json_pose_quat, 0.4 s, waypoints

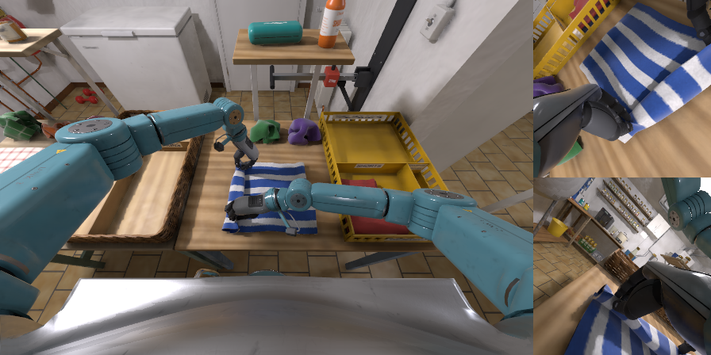R 323 94 43, 0 44 -90, 0 90 44, 2, tips 14 39 123, 20 55 125, 4 56 125. L 524 97 45, 0 44 -90, 0 90 44, 1, tips 16 -39 124, 22 -57 125, 5 -54 124. Base. Head 0 57. Camera 127 0 580, 54 0 -84, 0 -100 0
{"right": {"position": [0.323, 0.094, 0.043], "rotation": [0.000, -0.002, -0.974, -0.227], "gripper": 0.002, "thumb": [0.014, 0.039, 0.123], "index": [0.020, 0.055, 0.125], "middle": [0.004, 0.056, 0.125]}, "left": {"position": [0.524, 0.097, 0.045], "rotation": [0.000, 0.000, -0.975, -0.224], "gripper": 0.001, "thumb": [0.016, -0.039, 0.124], "index": [0.022, -0.057, 0.125], "middle": [0.005, -0.054, 0.124]}, "base": [0.000, 0.000, 0.000], "head": [0.001, 1.000]}

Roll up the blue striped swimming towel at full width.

{"right": {"position": [0.324, 0.096, 0.036], "rotation": [-0.004, -0.021, -0.971, -0.238], "gripper": 0.000, "thumb": [0.015, 0.038, 0.124], "index": [0.021, 0.056, 0.125], "middle": [0.004, 0.057, 0.125]}, "left": {"position": [0.524, 0.098, 0.045], "rotation": [0.001, -0.001, -0.974, -0.225], "gripper": 0.000, "thumb": [0.017, -0.055, 0.118], "index": [0.020, -0.044, 0.121], "middle": [0.005, -0.051, 0.123]}}
